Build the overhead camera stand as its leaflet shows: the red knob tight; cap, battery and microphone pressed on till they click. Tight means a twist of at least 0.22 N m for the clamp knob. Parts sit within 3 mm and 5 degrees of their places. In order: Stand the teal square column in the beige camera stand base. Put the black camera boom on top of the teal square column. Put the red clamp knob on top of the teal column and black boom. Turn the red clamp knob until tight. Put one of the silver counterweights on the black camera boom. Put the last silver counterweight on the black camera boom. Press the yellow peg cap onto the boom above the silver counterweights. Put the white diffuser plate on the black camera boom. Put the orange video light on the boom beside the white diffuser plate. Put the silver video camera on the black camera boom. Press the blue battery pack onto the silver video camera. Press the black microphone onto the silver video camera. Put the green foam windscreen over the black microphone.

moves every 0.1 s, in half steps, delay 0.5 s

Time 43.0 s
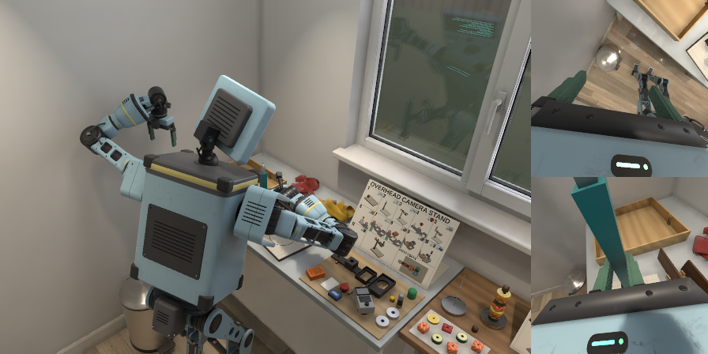C534 R491797672450542576584499555024e563780568 L379745692499600500588501452110e318725662

hold
R495486497
R495470497
R495452497499500502500
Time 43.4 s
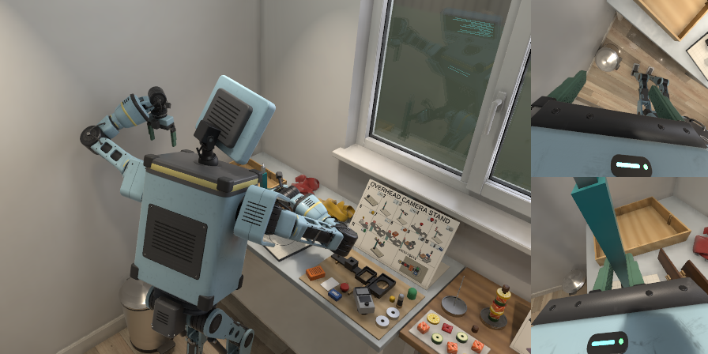C534 R491797672450542576584500555024e563779568 L379745692499600500588501452110e318725662

R499448497
R498464499
R502474501
R502486501
hold
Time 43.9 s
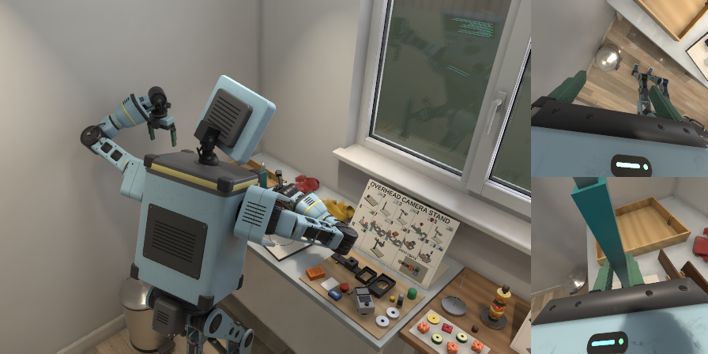C534 R491793672450543575583500555024e563779569 L379745692499600500588501452110e318725662

hold
hold
R501500503
R502502504499498502500
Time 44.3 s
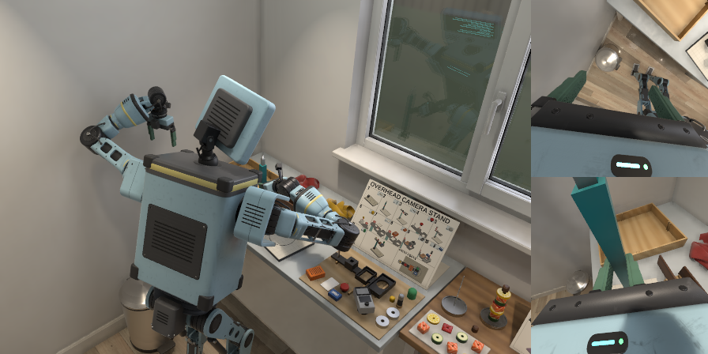C534 R491786672450543575584501555024e564775570 L379745692499600500588501452110e318725662

R502506504
R502510501
R500510500
R500510500
R498510499
